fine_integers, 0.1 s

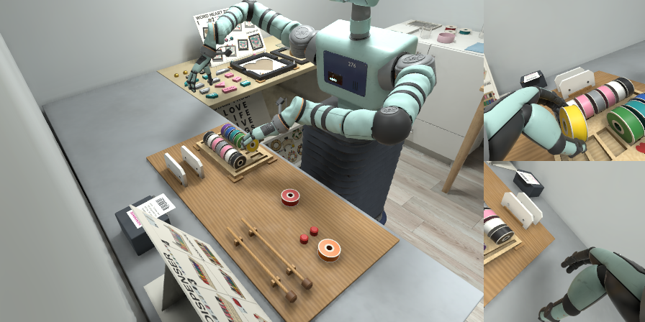R 492 -383 182, 0 0 -100, 100 0 0, 68, tips 13 -1 105, 20 80 105, 6 79 105. L 510 -47 91, 10 -53 -84, -99 4 -14, 51, tips 13 -7 105, 20 -70 105, 5 -70 105. Base. Camera 1026 655 704, -44 -65 -62, -80 59 -6
49192,-38301,18247,-22214,-22209,1,6776,1266,-84,10471,2047,7964,10547,559,7940,10545,51016,-4697,9081,18782,-20299,6840,5067,1301,-692,10473,2002,-7038,10522,508,-7001,10544,0,0,0

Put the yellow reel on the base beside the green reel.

49179,-38331,18190,-22210,-22206,2,6751,1272,-79,10475,2043,7979,10545,561,7995,10544,49712,-7990,8217,18128,-19228,7938,3572,1297,-1972,10375,1986,-6353,10562,509,-6294,10445,-4,0,-1
